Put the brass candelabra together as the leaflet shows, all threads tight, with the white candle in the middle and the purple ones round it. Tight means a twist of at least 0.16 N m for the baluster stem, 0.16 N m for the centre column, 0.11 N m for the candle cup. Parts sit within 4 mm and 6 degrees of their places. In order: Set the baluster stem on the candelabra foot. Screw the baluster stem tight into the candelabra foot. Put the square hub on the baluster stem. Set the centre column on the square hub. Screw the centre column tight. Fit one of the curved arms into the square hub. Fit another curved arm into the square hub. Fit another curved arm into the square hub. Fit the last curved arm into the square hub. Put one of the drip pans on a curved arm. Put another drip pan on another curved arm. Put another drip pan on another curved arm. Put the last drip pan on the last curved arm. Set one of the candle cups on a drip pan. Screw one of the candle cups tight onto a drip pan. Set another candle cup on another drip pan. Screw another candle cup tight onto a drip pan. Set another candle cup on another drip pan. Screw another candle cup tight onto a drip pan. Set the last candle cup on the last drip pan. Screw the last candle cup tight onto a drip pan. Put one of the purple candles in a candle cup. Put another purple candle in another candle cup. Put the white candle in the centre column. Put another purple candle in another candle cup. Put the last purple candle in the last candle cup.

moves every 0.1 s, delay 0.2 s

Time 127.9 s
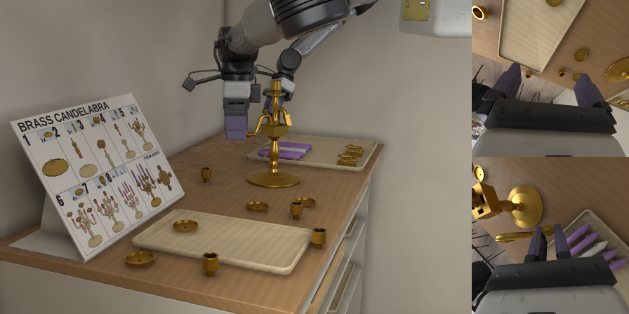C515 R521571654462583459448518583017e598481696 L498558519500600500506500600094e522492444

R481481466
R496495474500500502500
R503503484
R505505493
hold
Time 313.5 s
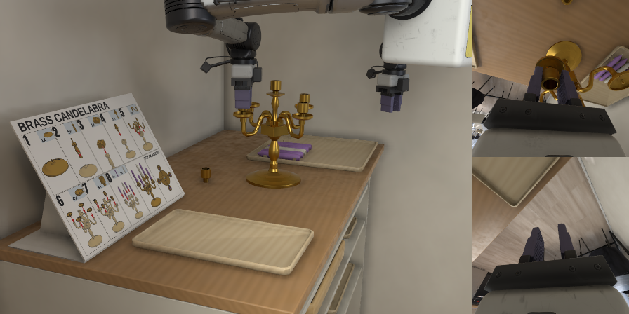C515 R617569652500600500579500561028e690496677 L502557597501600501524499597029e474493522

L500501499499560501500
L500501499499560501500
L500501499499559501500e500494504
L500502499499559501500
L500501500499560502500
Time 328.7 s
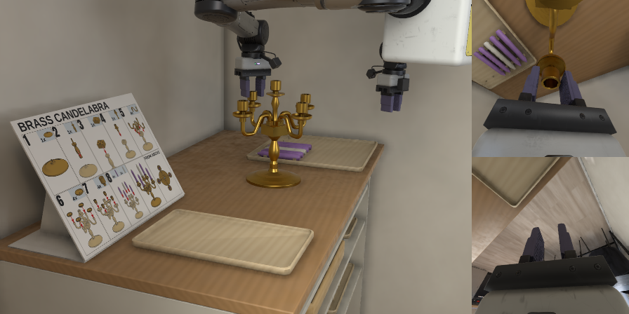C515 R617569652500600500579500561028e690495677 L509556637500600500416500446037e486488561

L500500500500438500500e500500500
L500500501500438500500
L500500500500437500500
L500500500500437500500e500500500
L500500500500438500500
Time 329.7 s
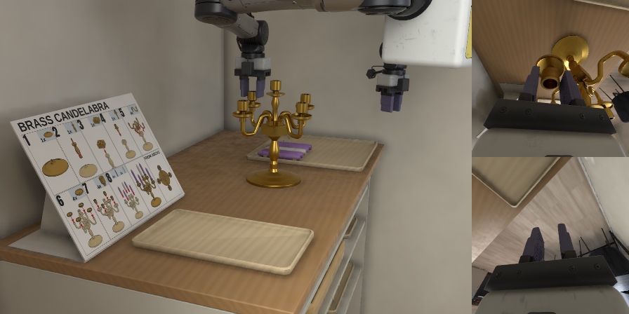C515 R617569652500600500579500561028e690496677 L509556636500600499595500468037e486489561

L500500500500437500500
L500500500500437500500e500500500
L500501500500438500500
L500500500501438500500
L500501500500438500500e500501500
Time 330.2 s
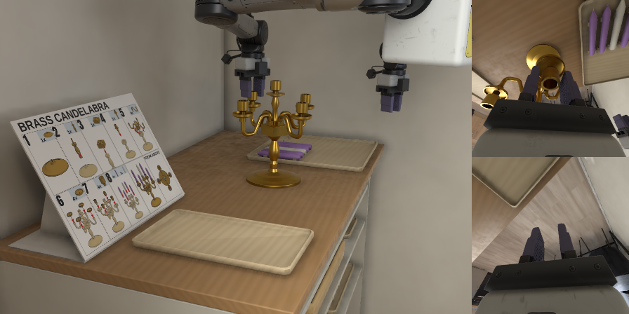C515 R617569652500600500579500561028e690495677 L509556636500600499570500572037e486490561

L500500500500442500487
L500499501500463500500
L500500499500485500500
hold
hold
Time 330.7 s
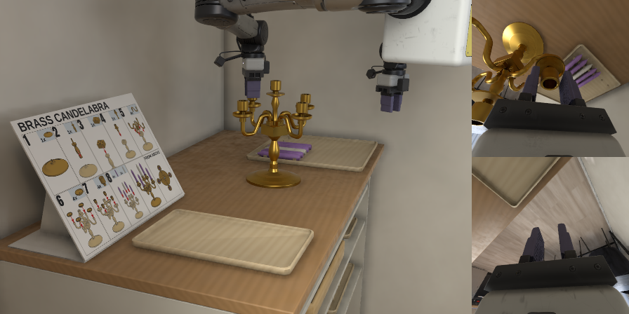C515 R617569652500600500579500561028e690495677 L509556637500600500488500599036e486490561

hold
L500500500500504500500
L500500500500525500500
L500500500500548500500e500497501
L500500500500560500500
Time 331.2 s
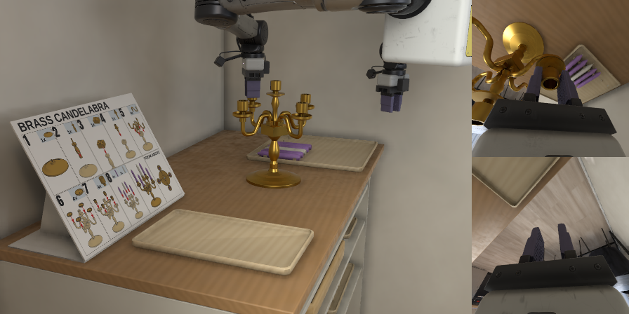C515 R617569652500600500579500561028e690495677 L509556636500600500493500600029e486490561

L500500500500562500500
L500500500500562500500e501498502
L500500500500562500500
L500500500500563500500
L500500500500562500500e500498500
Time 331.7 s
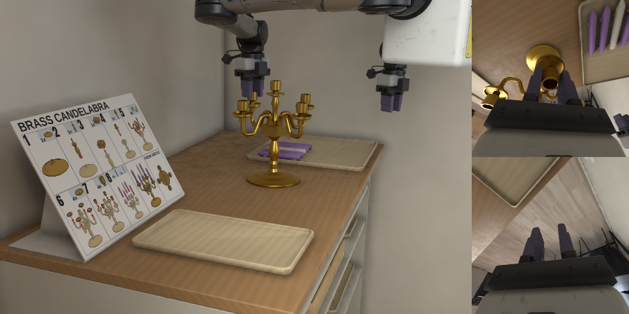C515 R617569652500600500579500561028e690496677 L509556636501600500584500554029e486490561

L500500500500562501500
L500500500500563501500
L500500500500563500500e500498500
L499500500500562500500
L499500500501562501500
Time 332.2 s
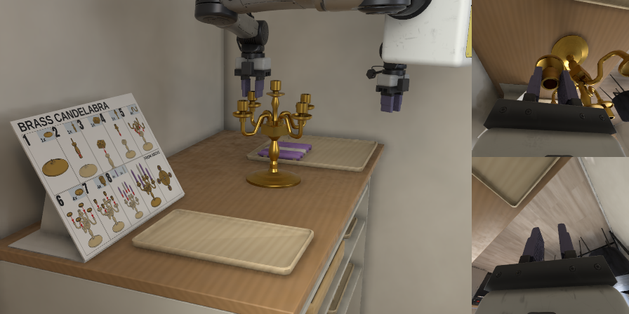C515 R617569652500600500579500561028e690496677 L509556636500600499585499447029e486489561

L499500500501562501500e500498500
L500500500501563500500
L500500501500563500500
L500500500500562500500e500498501
L500500500501562500500
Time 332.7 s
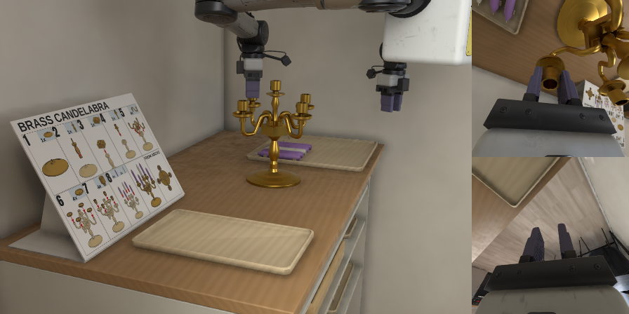C515 R617569652500600500579500561028e690495677 L509556636500600500489500401029e486488561

L500500500500562500500
L500500500500563501500e500499500
L500500500500563501500
L500500500500558500515e500498500
L499500500500537500508
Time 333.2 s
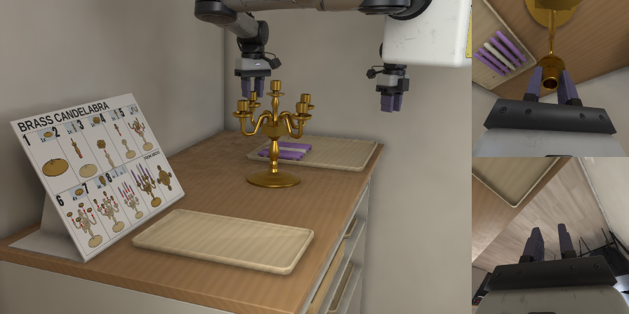C515 R617569652500600500579500561028e690496677 L509556636500600500406500467029e486488561

L499500500500515500500
hold
hold
hold
hold
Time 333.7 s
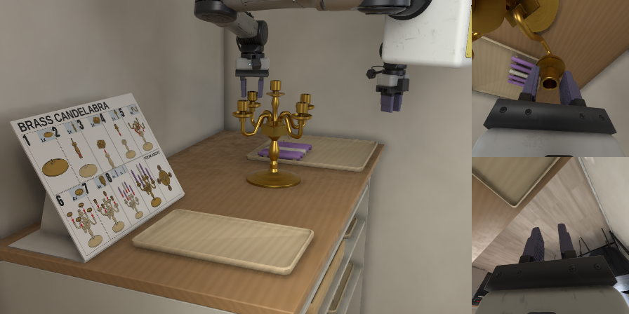C515 R617569652500600500579500561028e690496677 L509556636500600500401500511037e486488561

hold
L500500500500475500500
L500500500500450500500e500500500
L500500500500438500500
L500500500500438500500e500499500
L500501500500438500500
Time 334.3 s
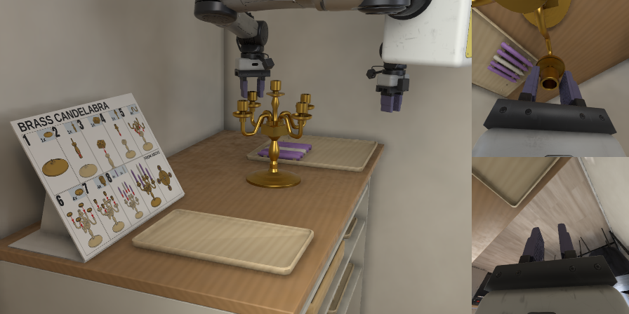C515 R617569652500600500579500561028e690496677 L509556636500600500406500466037e486488561

L500500500500438500500
L501500500500438500500e501499502
L501500500500437500500
L500499500500437500500
L500500500500437500500e500501500
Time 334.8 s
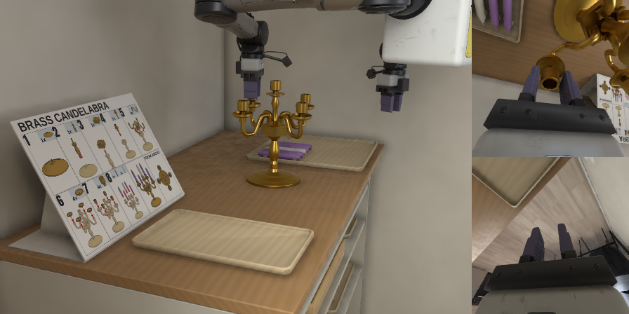C515 R617569652500600500579500561028e690495677 L509556636500600500489500401037e486489561

L500500500500438500500
L500500500500438500500
L500500500500437500500e500500500
L500500500500437500500
L500500500500438500500e500499500
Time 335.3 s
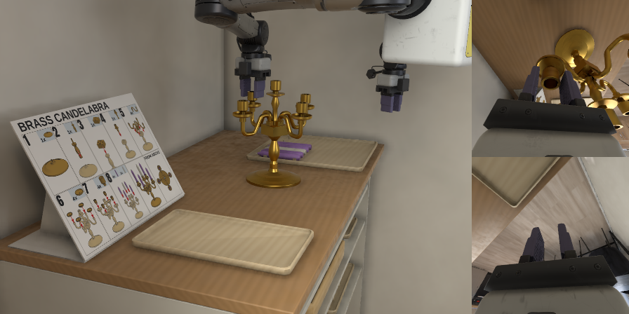C515 R617569652500600500579500561028e690495677 L509556636500600500585500448037e486489561

L500500500500438499500
L500500500500438499500
L500500500500438500500e500500500
L500500500500437500500
L500500500500438500500
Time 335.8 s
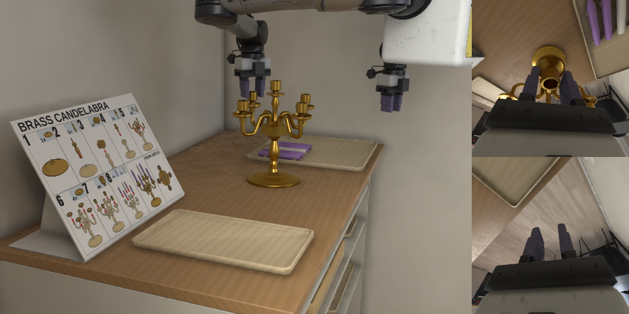C515 R617569652500600500579500561028e690496677 L509556636501600500584500554037e486490561

L500501500500438500500e500501500
L500500500500441500487
L500499501500463500500
L500500500500485500500
hold
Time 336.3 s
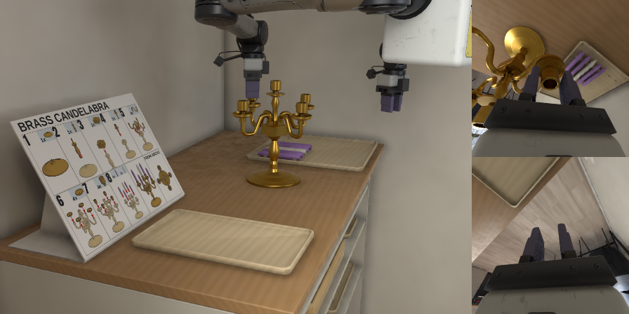C515 R617569652500600500579500561028e690496677 L509556637501600500493500600037e486490561

hold
hold
L500500500500505500500
L500500500500525500500e500498500
L500500500500548500500
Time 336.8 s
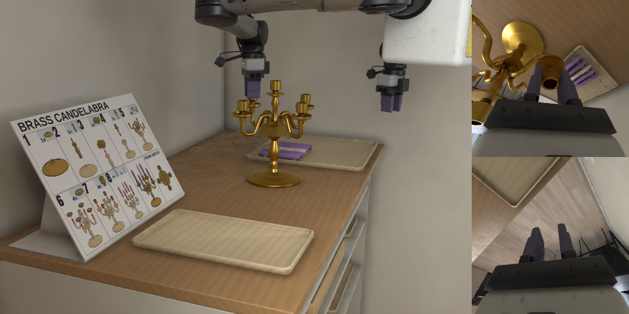C515 R617569652500600500579500561028e690495677 L509556637500600500488500599029e486490561

L500500500500560500500e500497500
L500500500500562500500
L500500500500562500500
L500500500500563500500e500498500
L500500500500563500500
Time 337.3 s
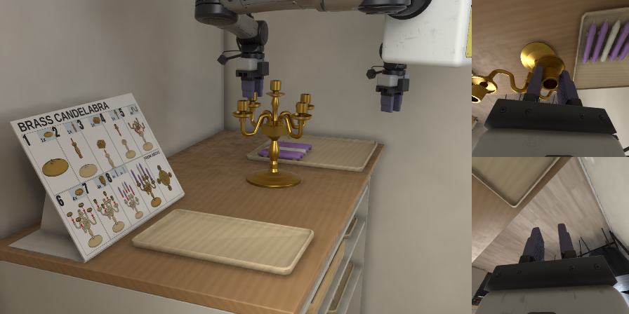C515 R617569652500600500579500561028e690496677 L509556636501600499570500571029e486490561

L500500500500563500500e500497500
L500500500500562500500
L499500500500562500500
L499500500500562500500e500498500
L499500500501562501500
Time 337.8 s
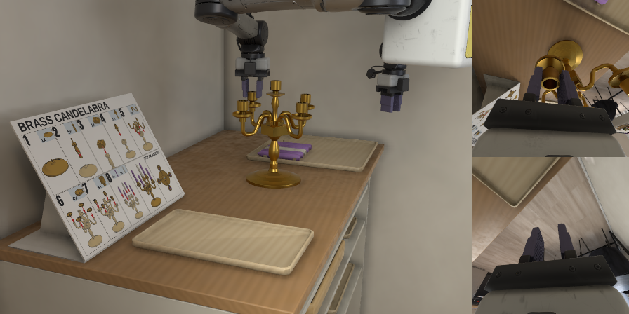C515 R617569652500600500579500561028e690496677 L509556637501600499595499468029e486489561

L500500500501563501500e500497500
L499500500501563501500
L499500500500563501500
L499500500500563500500e500499500
L500500501500562500500
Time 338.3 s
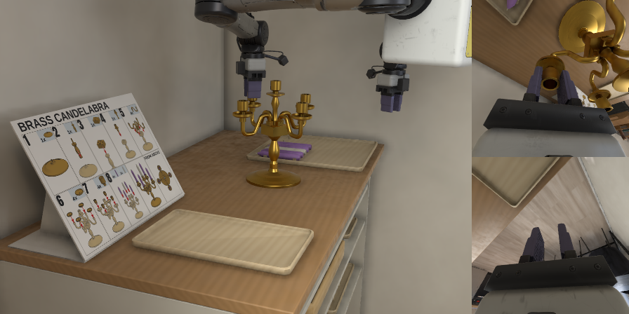C515 R617569652500600500579500561028e690495677 L509556636500600500512500401029e486489561

L500500500500562500500e500497500
L500500500500562500500
L500500500500563500500
L500500500500562500500e500499500
L500500500500558500514
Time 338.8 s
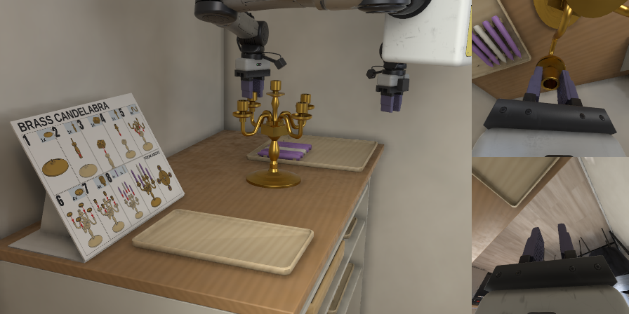C515 R617569652500600500579500561028e690495677 L509557636500600500416500446029e486488561

L500500500500537500508
L500500500500515500500
hold
hold
hold
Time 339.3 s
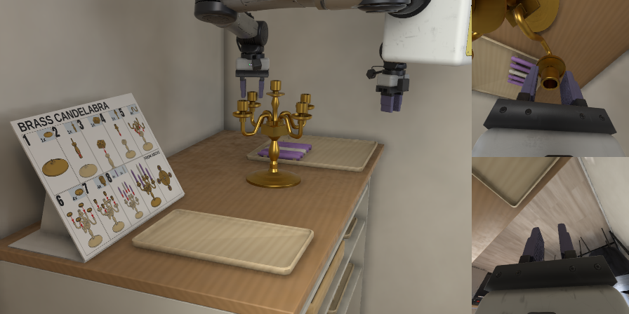C515 R617569652500600500579500561028e690495677 L509556636500600500401500511040e486489561

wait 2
L500500500500475500500e500497501
L500500500500450500500
L500500500500438501500
L500500500500437500500e500500500
L500501500500438500500
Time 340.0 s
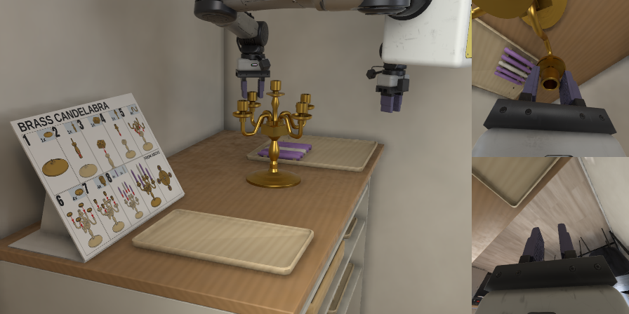C515 R617569652500600500579500561028e690496677 L509557636500600500403500477037e486488561

L499500500500438500500
L500500500500438500500e501500502
L500500500500438500500
L500499501500437500500
L500500500500437500500e500501500
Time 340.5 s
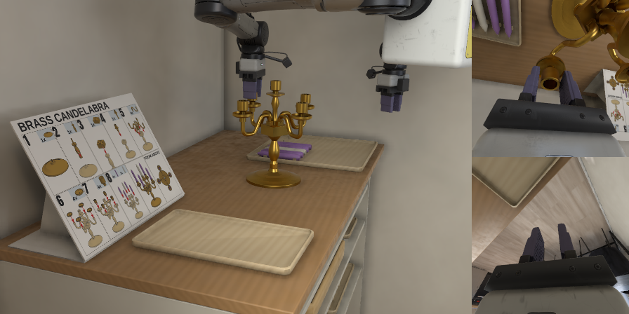C515 R617569652500600500579500561028e690496677 L509557636500600500479500402037e486489561

L500500500500437500500
L500500500500438500500
L500500500500438500500e500500500
L500500500500438500500
L500500500500438500500e500499500
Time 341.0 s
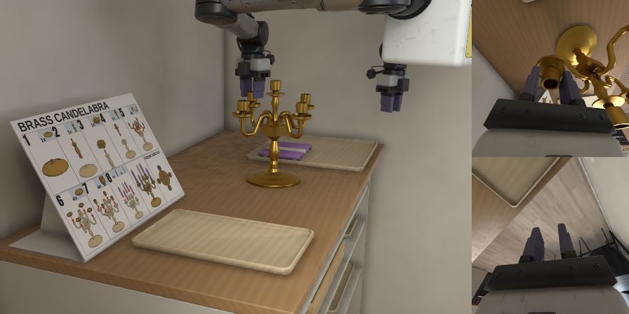C515 R617569652500600500579500561028e690496677 L509557637500600500579500439037e486489561

L500500500500437500500
L500500500500437500500
L500500500500438500500e500501500
L500500500500438500500
L500500500501438500500e499500498
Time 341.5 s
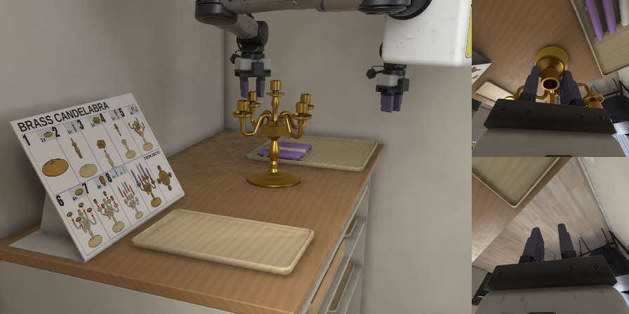C515 R617569652500600500579500561028e690496677 L509556637500600499589500545037e486490561

L500501500501437500500
L500500500500442500487e500501500
L500500500500463500500
L500499500500485500500
hold
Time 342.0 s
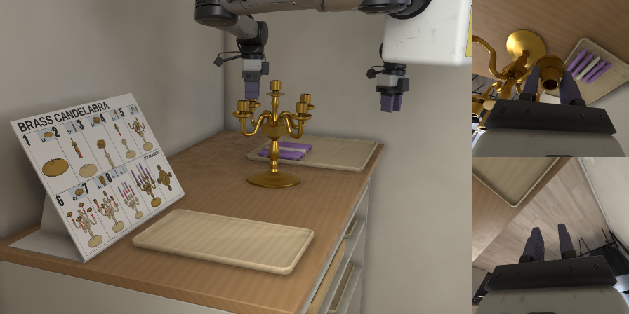C515 R617569652500600500579500561028e690496677 L509557636500600500501500600037e486490561

hold
hold
L500500500500504500500
L500500500500525500500
L500500500500548500500e500498500
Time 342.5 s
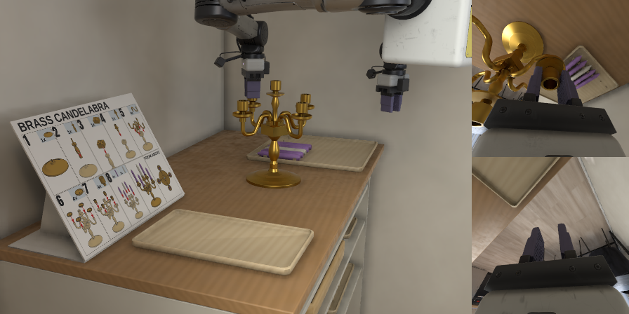C515 R617569652500600500579500561028e690496677 L509557636500600500487500599029e486490561

L500500500500560500500
L500500500500562500500e500497500
L500500500500562500500
L500500500500563500500e500497500
L500501500500563500500
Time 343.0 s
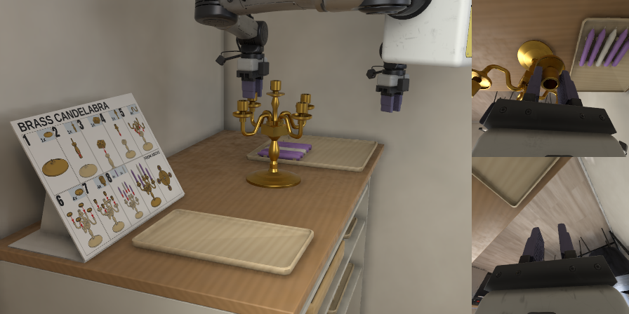C515 R617569652500600500579500561028e690496677 L509557636501600500561500579029e486490561

L500501500500562501500
L500500500500562501500e501498502
L500500500500562501500
L500501500500563500500e501497502
L499501500500563500500
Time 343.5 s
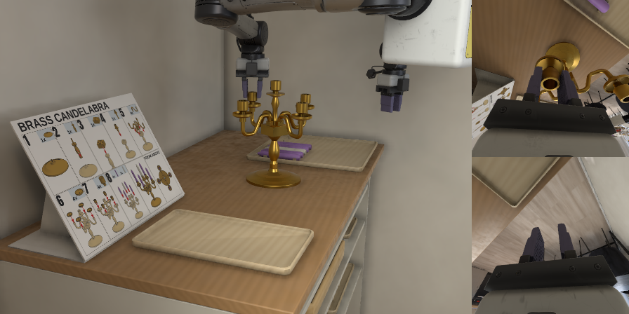C515 R617569652500600500579500561028e690496677 L509557637500600499598499479029e486490561

L499500500501562501500
L499500500501562501500e499498498
L499500500501563501500
L500500500500562501500
L500500500500562500500e500499500
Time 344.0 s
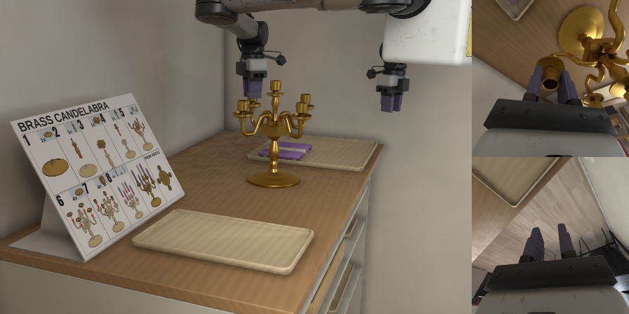C515 R618569652500600500579500561028e690495677 L509557636500600499523499403029e486489561

L500500500500563500500
L499500500500563500500e500498501
L499500500500562500500
L500500500500562500500e500498500
L500500500501558500515
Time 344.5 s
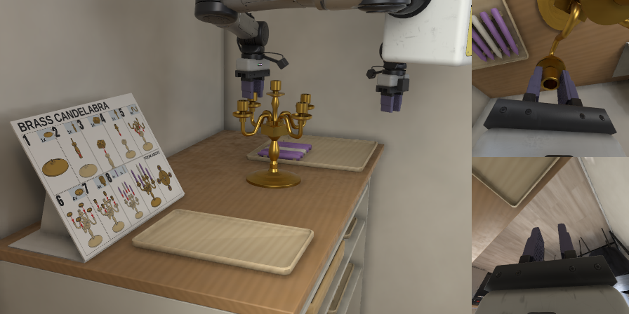C515 R617569652500600500579500561028e690495677 L509557636500600500422500437029e486489561

L500501501500538501507
L500501500500515501500
L500500500
hold
hold
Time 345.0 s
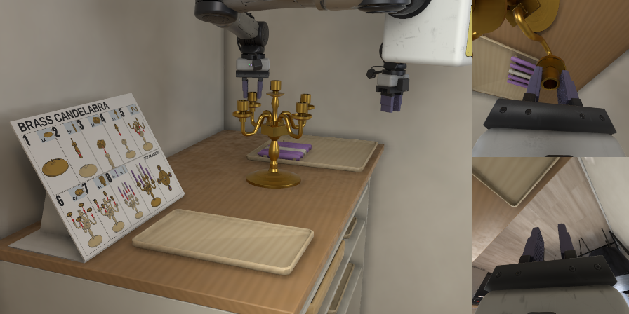C515 R617569652500600500579500561028e690495677 L509557637500600500401500511033e486488561

hold
hold
L500500500500476500500
L500500500500451500500e500499500
L499500500500439500500
L500500500500440500500e500499500
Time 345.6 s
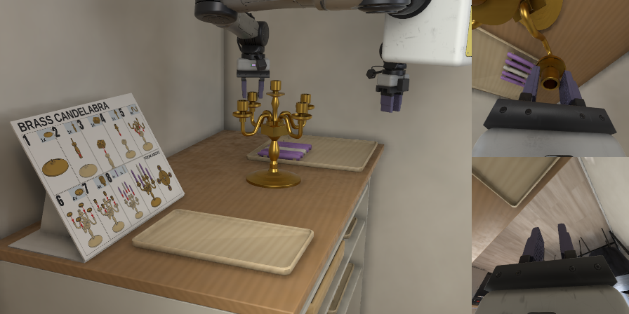C515 R617569652500600500579500561028e690495677 L509557636500600500401500488036e486489561

L500500500500439500500
L500500500500439500500
L500500500500439500500e500500500
L500500500500440500500
L500500500500439500500
